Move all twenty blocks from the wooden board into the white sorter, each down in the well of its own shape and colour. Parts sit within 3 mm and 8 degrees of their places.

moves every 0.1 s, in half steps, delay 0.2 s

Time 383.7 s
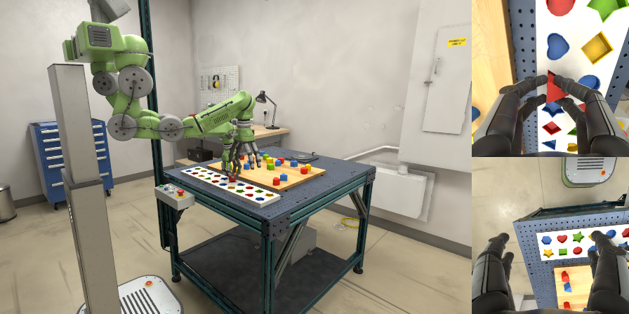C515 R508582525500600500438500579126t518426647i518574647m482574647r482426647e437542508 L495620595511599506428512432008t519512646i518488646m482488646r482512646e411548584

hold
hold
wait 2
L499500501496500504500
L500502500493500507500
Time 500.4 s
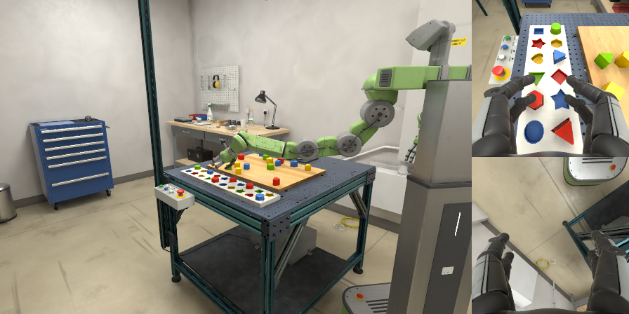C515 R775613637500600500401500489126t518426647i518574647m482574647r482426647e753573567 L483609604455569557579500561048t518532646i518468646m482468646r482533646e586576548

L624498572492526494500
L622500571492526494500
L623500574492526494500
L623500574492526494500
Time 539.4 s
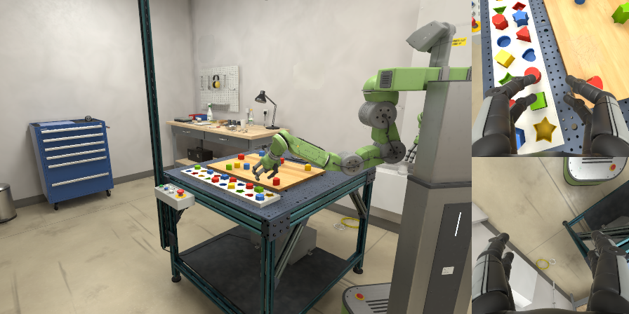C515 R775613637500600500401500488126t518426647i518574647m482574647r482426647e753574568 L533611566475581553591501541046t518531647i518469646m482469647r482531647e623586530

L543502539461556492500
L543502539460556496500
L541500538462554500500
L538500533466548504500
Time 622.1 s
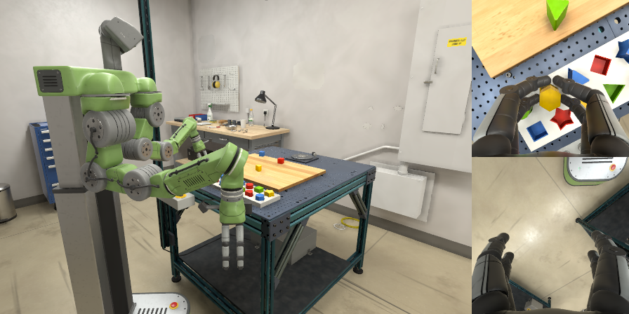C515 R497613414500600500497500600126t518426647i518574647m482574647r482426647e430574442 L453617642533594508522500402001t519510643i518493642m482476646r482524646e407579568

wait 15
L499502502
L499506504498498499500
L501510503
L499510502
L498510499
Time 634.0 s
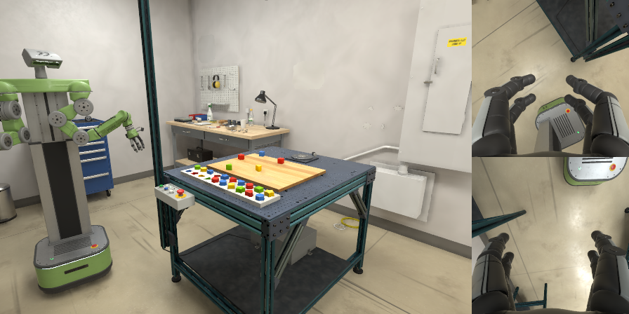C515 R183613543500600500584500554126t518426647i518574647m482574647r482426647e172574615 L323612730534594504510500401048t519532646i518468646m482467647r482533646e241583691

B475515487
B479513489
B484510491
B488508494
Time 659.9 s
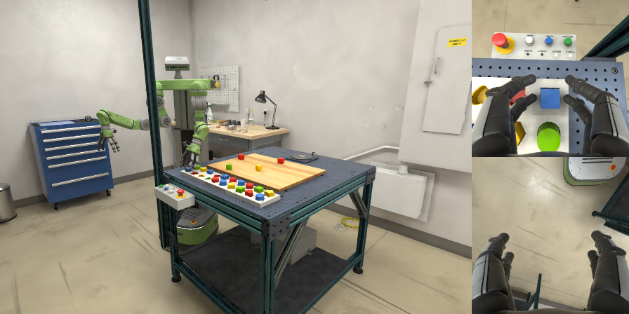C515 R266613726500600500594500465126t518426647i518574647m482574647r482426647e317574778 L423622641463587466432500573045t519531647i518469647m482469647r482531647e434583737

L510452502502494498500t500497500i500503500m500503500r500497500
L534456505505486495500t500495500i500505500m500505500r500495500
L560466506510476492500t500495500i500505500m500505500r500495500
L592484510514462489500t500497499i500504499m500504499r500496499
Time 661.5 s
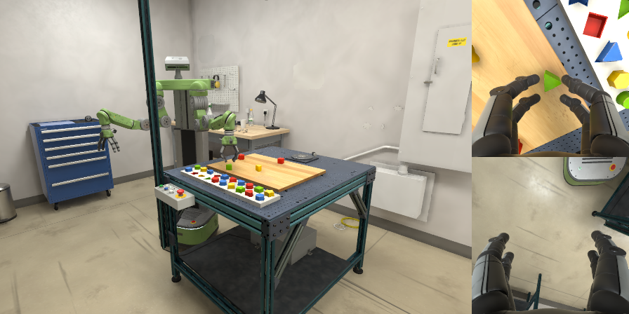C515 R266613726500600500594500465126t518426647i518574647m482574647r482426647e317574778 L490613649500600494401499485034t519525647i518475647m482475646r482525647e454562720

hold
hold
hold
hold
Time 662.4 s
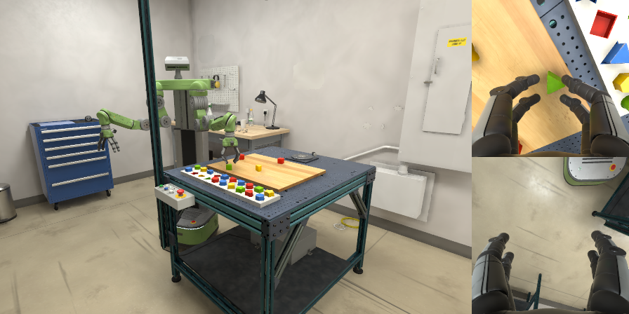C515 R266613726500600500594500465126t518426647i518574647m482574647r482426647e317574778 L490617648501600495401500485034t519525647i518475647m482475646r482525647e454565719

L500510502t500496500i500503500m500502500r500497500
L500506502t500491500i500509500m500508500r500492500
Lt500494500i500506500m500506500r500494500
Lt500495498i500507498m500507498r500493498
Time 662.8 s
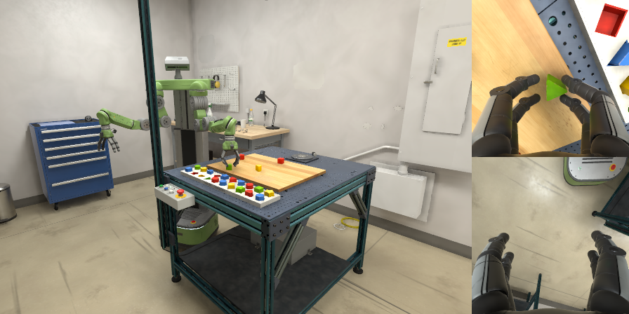C515 R266613726500600500594500465126t518426647i518574647m482574647r482426647e317574778 L490621648501600495401500485032t519524647i518475647m482475646r482524647e454566719

Lt500497500i500502500m500502500r500498500
Lt500496500i500505500m500504500r500496500
Lr500497501
Lm500504500r500496500
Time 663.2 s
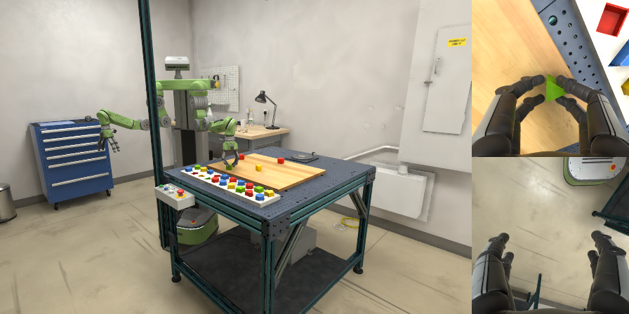C515 R266613726500600500594500465126t518426647i518574647m482574647r482426647e317574778 L491621648501600495401500485016t519515646i518483646m482483646r482517646e454566719

Lt500496499i500504499m500504499r500496499
Lt500495498i500506497m500505498r500494497
Lt500496499i500506498r500495498
hold
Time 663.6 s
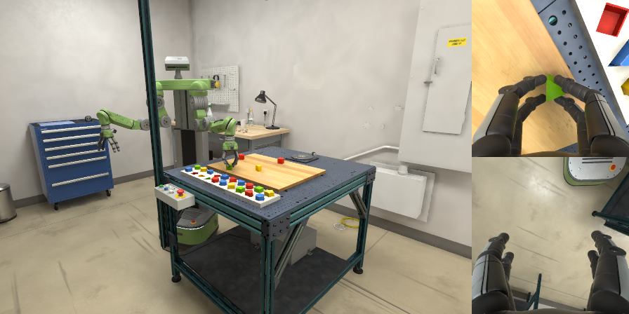C515 R266613726500600500594500465126t518426647i518574647m482574647r482426647e317574778 L491621648501600495401500485009t519512646i518487646m482486646r482514646e454566719

L499488504m500504499
L498476502
L491462492i500504499
L484452480i500503499m500503499r500497499
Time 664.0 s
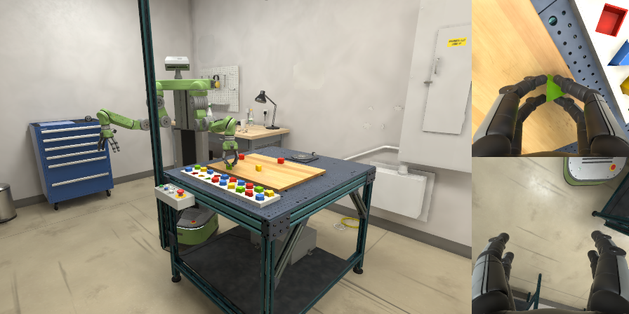C515 R266613726500600500594500465126t518426647i518574647m482574647r482426647e317574778 L490619648501600495401500485008t519511646i518488646m482487646r482513646e454565720

L469456459500498502500t499498499m500502499r500498499
L455468440500496500500t499499499i500502499m500501500r500498500
L441484419500496500500r500499500
L433500407500496500500
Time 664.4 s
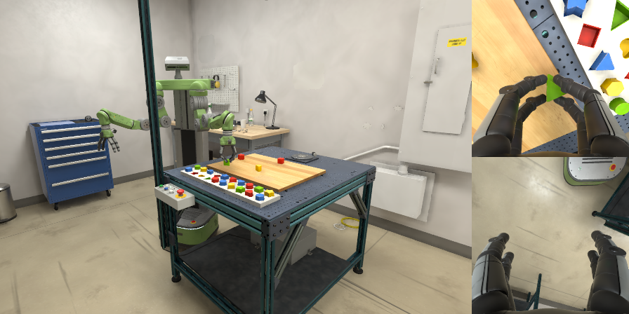C515 R266613726500600500594500465126t518426647i518574647m482574647r482426647e317574778 L486612642500600495401500484008t519511646i518488646m482487646r482513646e453560716

L430514402498494500500t500497500i500504499m500504499r500496499
L429522404t500496499i500505498m500505498r500495498
L437526416498496500500
L447524430t500498499i500504499m500503499r500497499
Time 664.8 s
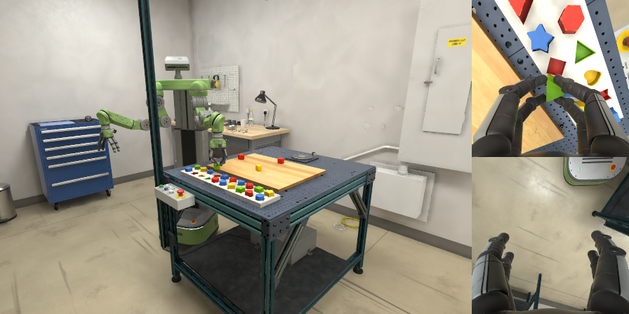C515 R266613726500600500594500465126t518426647i518574647m482574647r482426647e317574778 L470614619501600496402500480008t519511646i518488646m482487646r482513646e449552697

L461520449496498501500i500502499m500501499r500498499
L478514469t499499500i500501500m500501500r500499500
L490506488m500501500
Li500501500r500499500
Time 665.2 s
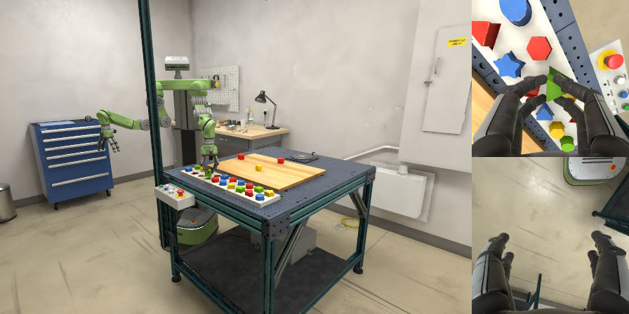C515 R266613726500600500594500465126t518426647i518574647m482574647r482426647e317574778 L462618608500600496402500479008t519511646i518487646m482487646r482513646e446548687

Lt500499500m500501500r500500499
Li500501500m500500499r500501500
hold
L500498502t500500499m500499500
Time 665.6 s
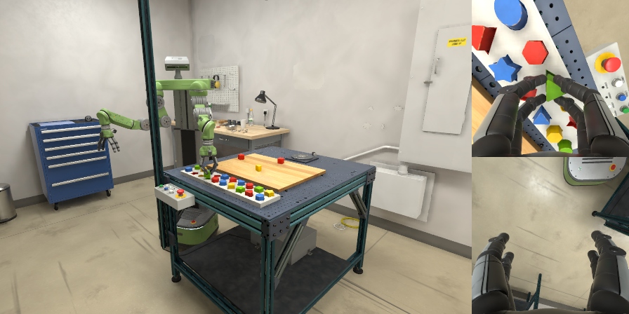C515 R266613726500600500594500465126t518426647i518574647m482574647r482426647e317574778 L461619607500600495402499479009t519511647i518487647m482486646r482514646e445548686

Li500501499r500499500
hold
Lt500499500i500502499m500502500r500498499
Lt500497499i500504499m500505499r500495498
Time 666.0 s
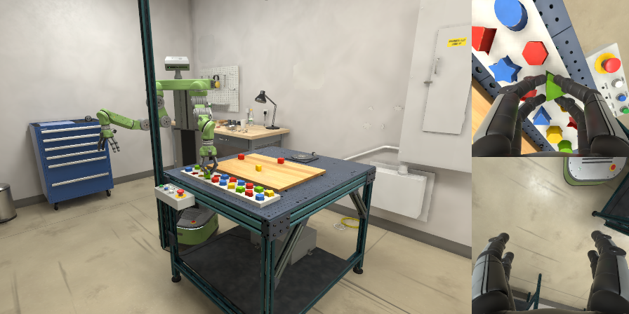C515 R266613726500600500594500465126t518426647i518574647m482574647r482426647e317574778 L461619607500600495402499479009t519512646i518487646m482485646r482514646e446548686

hold
Lr500496499
Lm500503499
Lm500502499
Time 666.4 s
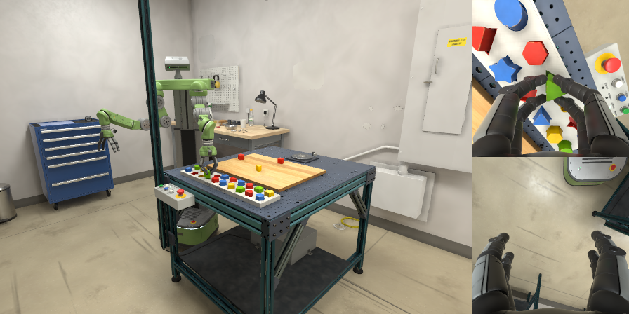C515 R266613726500600500594500465126t518426647i518574647m482574647r482426647e317574778 L461619607500600495402499479008t519511646i518487646m482487646r482513646e446548686

Li500503499r500497499
Lt499499500i500502499m500501499r500498499
hold
Lm500501500r500499500
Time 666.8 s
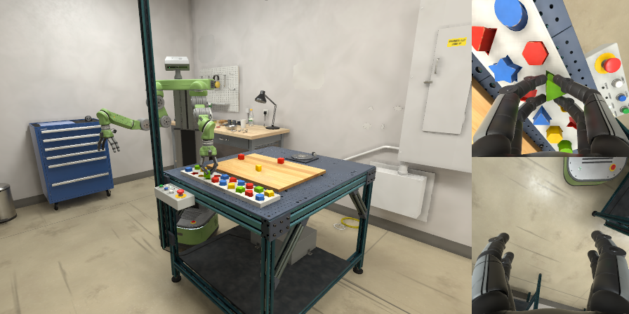C515 R266613726500600500594500465126t518426647i518574647m482574647r482426647e317574778 L461619607500600495402499479008t519511646i518487646m482487646r482513646e446548686

L499498506500498498500
L498502508498496498500i500501500e495514505
L498506508498496498500
L499508506t500499500m500501500
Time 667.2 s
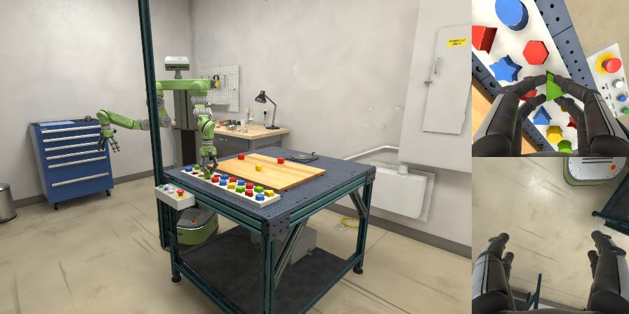C515 R266613726500600500594500465126t518426647i518574647m482574647r482426647e317574778 L461619607501600495403500477008t519511646i518487646m482486646r482514646e445549687

L499508504500498500500i500501500r500499500
L499510504
L499510504t500500499m500500499
L499512504i500501500
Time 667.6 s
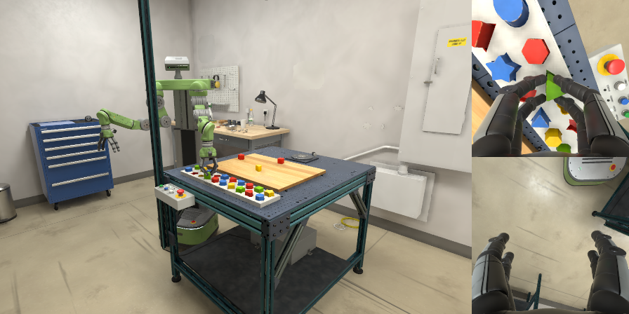C515 R266613726500600500594500465126t518426647i518574647m482574647r482426647e317574778 L461621608502600495403500476009t519511647i518487647m482486646r482514647e445550687

L499512504r500500499
L499508504i500501499m500501500r500499499
Lt499497499i500505498m500504499r500496498
hold
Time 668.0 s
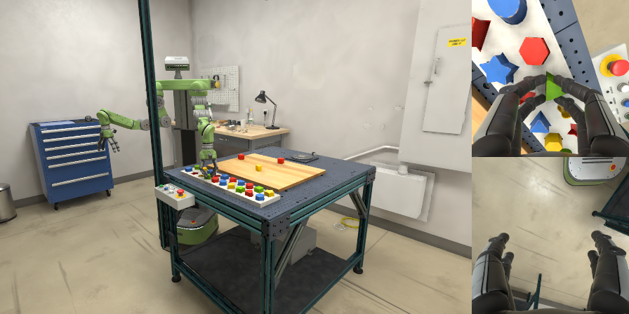C515 R266613726500600500594500465126t518426647i518574647m482574647r482426647e317574778 L461624608502600495403500476009t519512646i518487647m482486646r482514646e445552687

L499498504i500504499
hold
hold
Lt500499500i500502500m500502500r500498500
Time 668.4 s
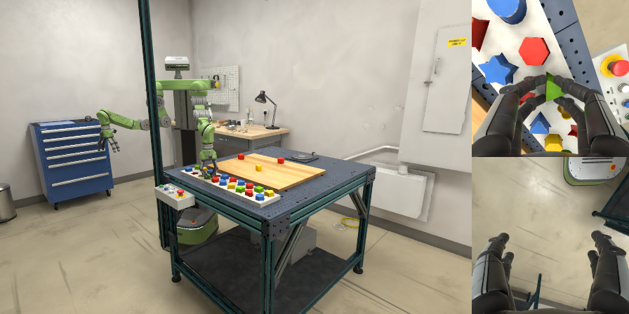C515 R266613726500600500594500465126t518426647i518574647m482574647r482426647e317574778 L461625608502600495403500476008t518511646i518487646m482486646r482513646e445552687

Lt501500500i500500499m500501500r500500501
Lt500501500i500499500m500499500r500501500
Lt500502500i500498500m500498500r500502500
Lt499503500i500497500m500497500r500503499
Lt499503500i500497500m500497500r500503500
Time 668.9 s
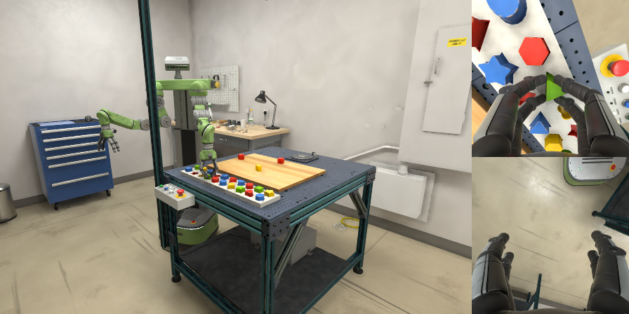C515 R266613726500600500594500465126t518426647i518574647m482574647r482426647e317574778 L461624608502600495403500476010t519512646i518487646m482486646r482514646e445552687

Lt500507500i500493500m500494500r500507500
Lt500507500r500505500
Lr500504500
hold
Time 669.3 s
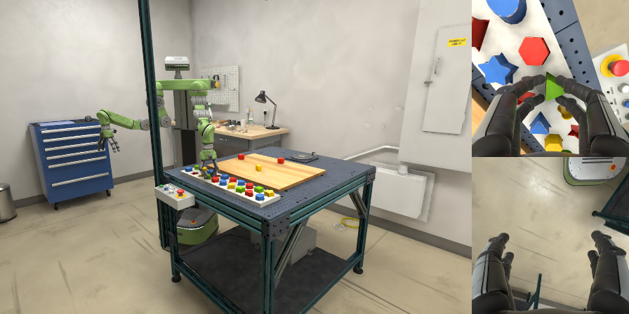C515 R266613726500600500594500465126t518426647i518574647m482574647r482426647e317574778 L461625608502600495403500476018t518517646i518483646m482482646r482518646e445552687

L500492502i500499500
L499482504e500498498
L499468504
L503454507
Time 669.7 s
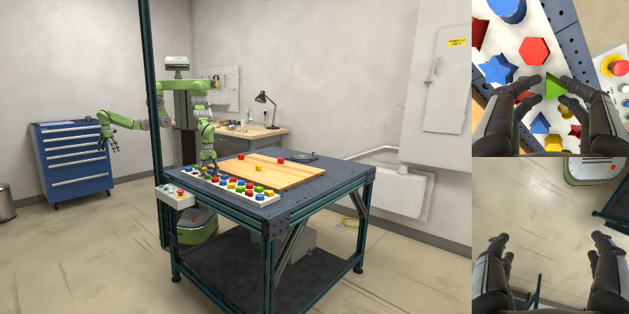C515 R266613726500600500594500465126t518426647i518574647m482574647r482426647e317574778 L461624608502600495403500476027t518522646i518479647m482479646r482521646e445552687

L515450515498498500500t500506500i500494500m500493500r500507500
L535456527496494499500t500510500i500490500m500489500r500510500
L561470543494490499500
L585484556490486498500
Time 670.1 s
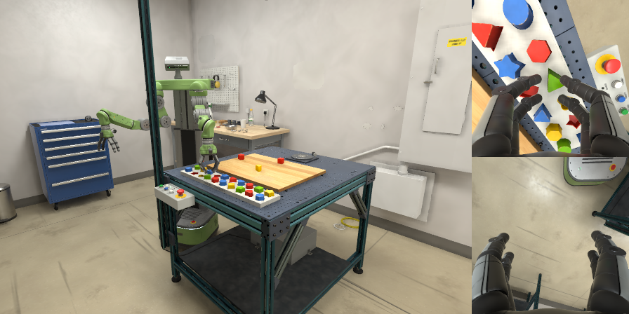C515 R266613726500600500594500465126t518426647i518574647m482574647r482426647e317574778 L463615609502600493403500475034t518525646i518476647m482476646r482525646e446550691

L601496567491482496500
L608500572489480496500i500499500
L612498573489480494500
L613498576489482494500
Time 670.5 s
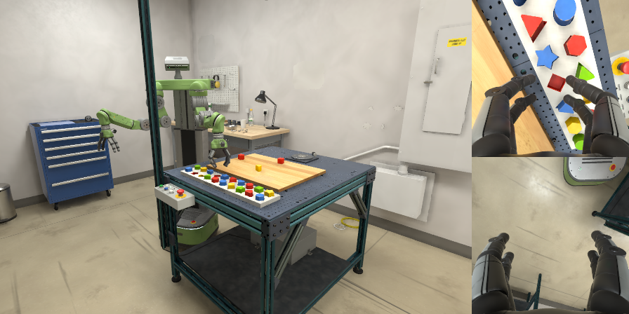C515 R266613726500600500594500465126t518426647i518574647m482574647r482426647e317574778 L479612619505599487406500466047t518532646i518469647m482468646r482531646e452555700

L612496573489482494500
L612498573489480494500
L612498573489480492500
L611498575489480492500
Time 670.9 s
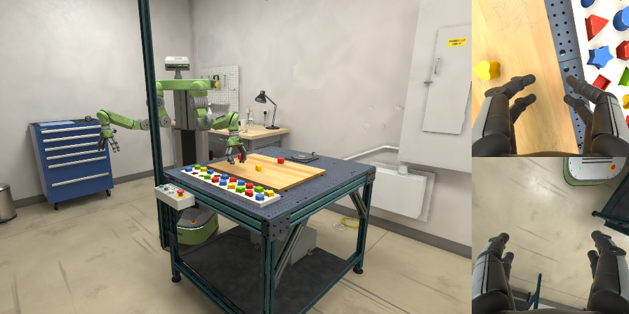C515 R266613726500600500594500465126t518426647i518574647m482574647r482426647e317574778 L506612636511597478413499451047t518532646i518468647m482468646r482531646e461562716

L611496575489482492500
L611496575489482492500
L612496573492480490500
L612496573492480490500
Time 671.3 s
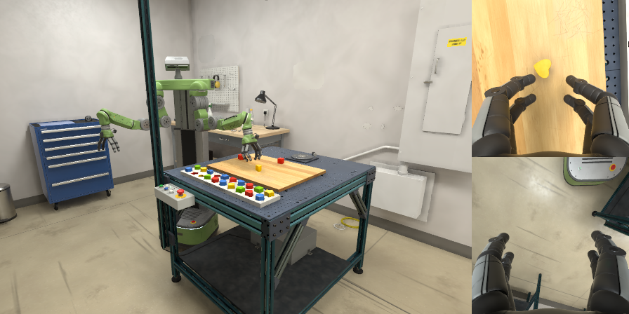C515 R266613726500600500594500465126t518426647i518574647m482574647r482426647e317574778 L528612649519595473419499441047t518532646i518468647m482468646r482531646e466565723

L612494573490480488500
L611494575490480488500
L604494572490482490500
L591496563492484490500
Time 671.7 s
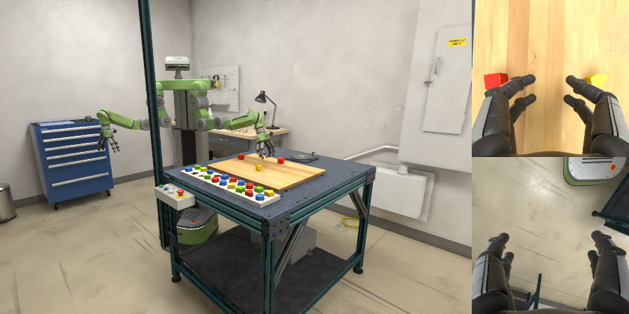C515 R266613726500600500594500465126t518426647i518574647m482574647r482426647e317574778 L556611666530591470430500429047t518532646i518468647m482468646r482531646e477566731

L570500549496488491500
L545504531497492493500
L523504517
L507502507498498498500
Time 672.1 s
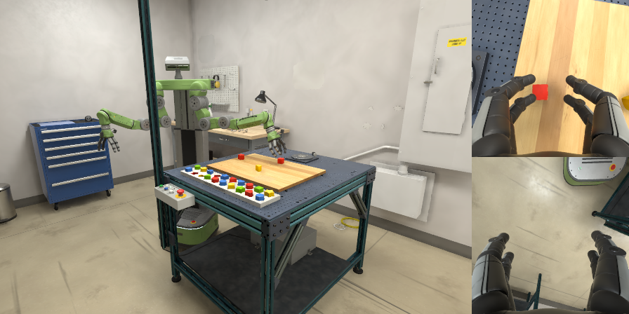C515 R266613726500600500594500465126t518426647i518574647m482574647r482426647e317574778 L574611678538587470438500422047t518532646i518468647m482468646r482531646e483565735

L500496502
hold
hold
hold
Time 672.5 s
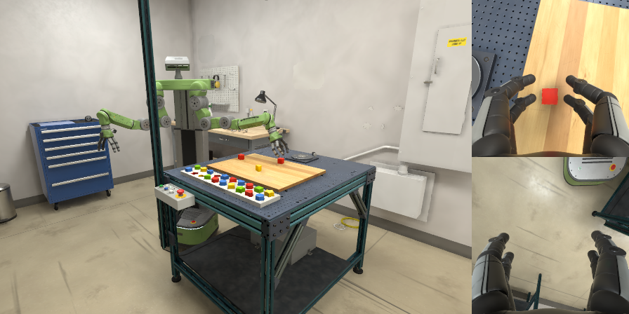C515 R266613726500600500594500465126t518426647i518574647m482574647r482426647e317574778 L576612679539587469439500421047t518532646i518468647m482468646r482531646e484566735

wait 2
L500510502
L500520500
L500526500500498500500
L500524502
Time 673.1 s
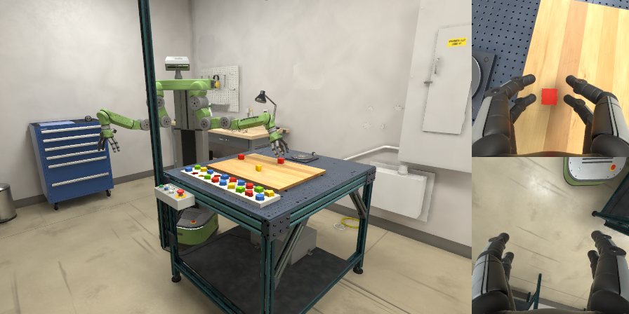C515 R266613726500600500594500465126t518426647i518574647m482574647r482426647e317574778 L576613679540587469439500421047t518532646i518468647m482468646r482531646e484567735

L499518504
L500512502t500498500i500503500m500502500r500498500
L500506502t500492500i500508500m500508500r500492500
L498502502t500489500i500512500m500511500r500489500
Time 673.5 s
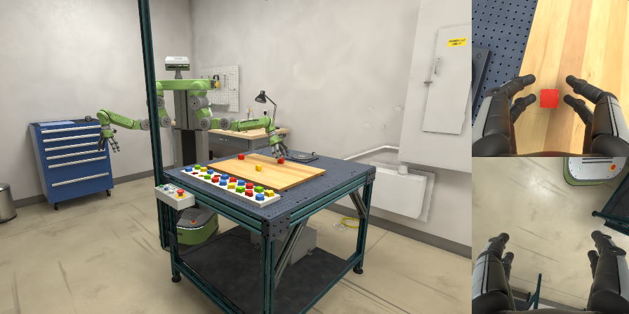C515 R266613726500600500594500465126t518426647i518574647m482574647r482426647e317574778 L576618679540587470439500420047t518532646i518468647m482468646r482531646e484568735

Lt500489500i500512500m500511500r500489500
Lt500489500i500512500m500511500r500489500
Lt500501500i500502499m500502499r500498499
Lt500500498i500504497m500507497r500493497
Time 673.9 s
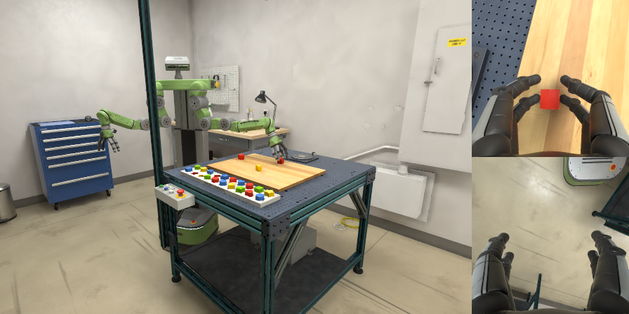C515 R266613726500600500594500465126t518426647i518574647m482574647r482426647e317574778 L576619679540587470439500420026t518521646i518479647m482476647r482523646e484569735

Lt500496497i500508495m500514494r500487494
Lt500492497i500511495m500516494r500484494
Li500508497m500516495
hold
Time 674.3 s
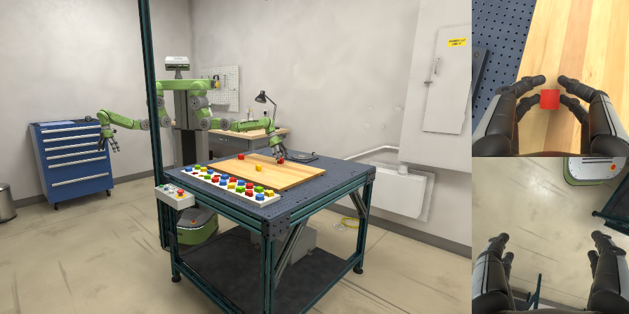C515 R266613726500600500594500465126t518426647i518574647m482574647r482426647e317574778 L576619679540587470439500420011t518515644i518488643m482477646r482522646e484569735

Li500501500
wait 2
L499490504
L498478502
L489464496500502500500
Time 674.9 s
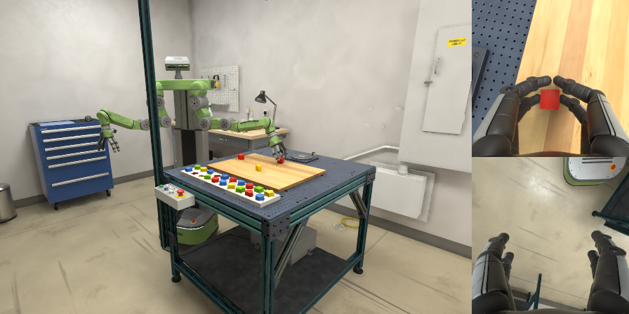C515 R266613726500600500594500465126t518426647i518574647m482574647r482426647e317574778 L576619679540587470439500420002t518511643i518494641m482477646r482522646e483568735

L476454489500506500500
L452454474500514500500
L427462457500520500500
L401478442500526500500
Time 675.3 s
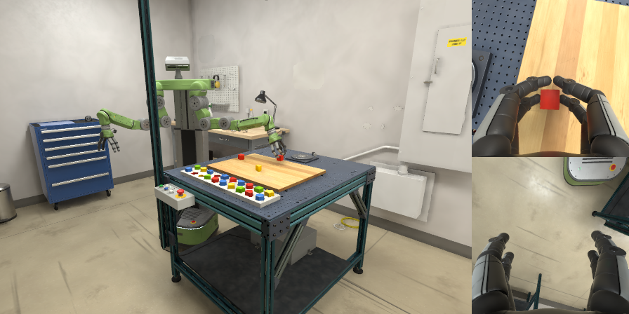C515 R266613726500600500594500465126t518426647i518574647m482574647r482426647e317574778 L574613678539586469438500422002t518511643i518494641m482477646r482522646e482567735

L385492430500530502500
L378498425500532502500
L376498424500534502500
L374500426500534502500
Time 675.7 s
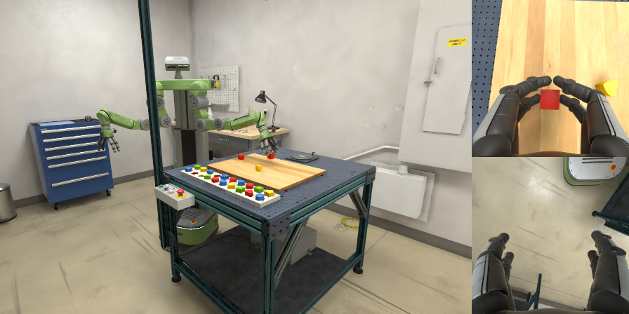C515 R266613726500600500594500465126t518426647i518574647m482574647r482426647e317574778 L551607664533586461423500436002t518511643i518494641m482477646r482522646e469569733

L374498426500534502500
L374500426500534502500
L374498424500534502500
L374502424500534502500
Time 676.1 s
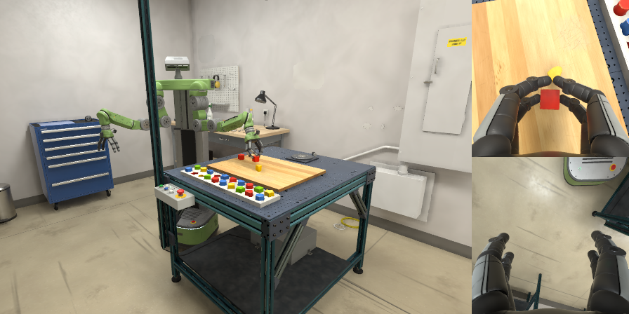C515 R266613726500600500594500465126t518426647i518574647m482574647r482426647e317574778 L528608649524586456411500453002t518511643i518494641m482477646r482522646e461571731

L376506426500534502500
L376514426500534500500
L378520427500534500500
L389526435500530502500
